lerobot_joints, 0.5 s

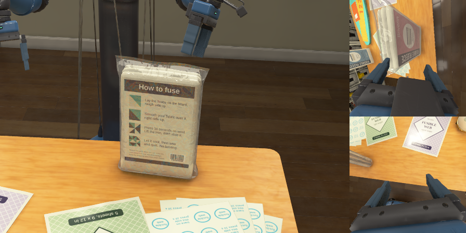R joints 5 30 94 12 -99 164, 670 -221 1146, 43 17 -88, 28 -96 -5, 94. L joints 13 42 90 21 -109 -115, 691 279 1238, 41 -25 -88, -81 33 -48, 94. Torso joints 830. Camera 1923 218 1867, -83 2 -56, -2 100 5
{"right_j1.pos": 5.2, "right_j2.pos": 29.5, "right_j3.pos": 94.5, "right_j4.pos": 12.5, "right_j5.pos": -98.6, "right_j6.pos": 163.6, "right_grip.pos": 100, "left_j1.pos": 12.9, "left_j2.pos": 42.1, "left_j3.pos": 89.7, "left_j4.pos": 20.9, "left_j5.pos": -109.2, "left_j6.pos": -115.4, "left_grip.pos": 100, "t1.pos": 830.3}

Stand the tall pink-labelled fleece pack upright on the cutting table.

{"right_j1.pos": 5.2, "right_j2.pos": 29.5, "right_j3.pos": 94.4, "right_j4.pos": 12.5, "right_j5.pos": -98.6, "right_j6.pos": 163.6, "right_grip.pos": 100, "left_j1.pos": 15.6, "left_j2.pos": 59.0, "left_j3.pos": 57.9, "left_j4.pos": 24.5, "left_j5.pos": -104.2, "left_j6.pos": -95.8, "left_grip.pos": 100, "t1.pos": 830.3}
